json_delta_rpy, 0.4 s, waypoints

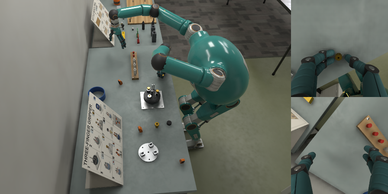R 644 -365 113, 0 0 -100, -72 69 0, 123, tips 0 -71 145, 12 69 146, -12 69 147. L 321 -88 16, 0 0 -100, -62 -78 0, 25, tips 0 22 145, 12 -20 146, -12 -21 146. Base. Camera 557 1068 1153, -6 -64 -77, -100 9 0

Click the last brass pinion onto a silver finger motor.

{"right": {"position": {"x": -0.1, "y": 0.1, "z": 0.2}, "rotation": {"roll": 0.3, "pitch": 0.7, "yaw": -0.6}, "thumb": {"thumb_x": 0.0, "thumb_y": 0.3, "thumb_z": 0.3}, "index": {"index_x": 0.0, "index_y": 0.3, "index_z": -0.1}, "middle": {"middle_x": 0.0, "middle_y": 0.4, "middle_z": -0.1}}, "left": {"position": {"x": -0.4, "y": -0.6, "z": -3.8}, "rotation": {"roll": 0.0, "pitch": -0.3, "yaw": 0.0}, "grip": 0.13, "thumb": {"thumb_x": 0.0, "thumb_y": -6.1, "thumb_z": -1.6}, "index": {"index_x": 0.0, "index_y": 4.4, "index_z": -1.1}, "middle": {"middle_x": 0.0, "middle_y": 4.9, "middle_z": -1.2}}, "base": {"forward": -0.3, "left": -0.4, "turn_left": 0.0}}
